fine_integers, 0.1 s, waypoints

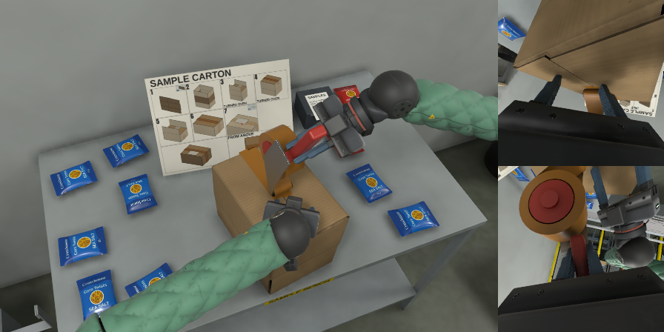R 706 76 433, 12 82 -55, -91 -12 -39, 22. L 686 72 249, 57 -43 -69, 60 80 0, 71. Base. Camera 240 385 1110, 55 -25 -80, -39 -92 2
70559,7631,43325,-18004,12764,5322,2184,68610,7167,24880,7530,22362,-3190,7060,0,0,0

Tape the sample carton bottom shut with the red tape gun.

70518,7693,43124,-18041,12885,5455,0,69263,8842,24862,7595,22504,-3022,5171,12,0,0
